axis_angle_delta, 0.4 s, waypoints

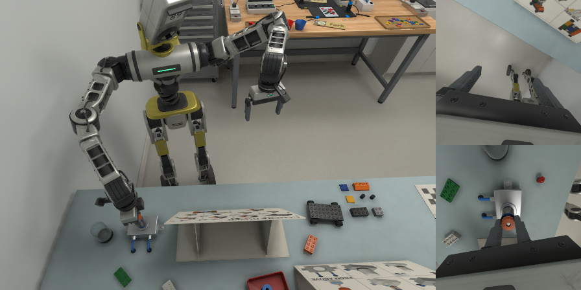R 603 -227 110, 0 1 -100, -100 3 0, 26. L 446 300 345, 0 0 -100, 0 -100 0, 110. Base. Camera 1025 -32 958, -61 17 -77, 28 96 -1

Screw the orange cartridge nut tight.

right position: 0.0 0.0 0.0; rotation: -0.01 0.01 -1.00 51.2; gripper: 1.3
left position: 0.0 0.0 0.0
base: 0.0 0.0 0.0
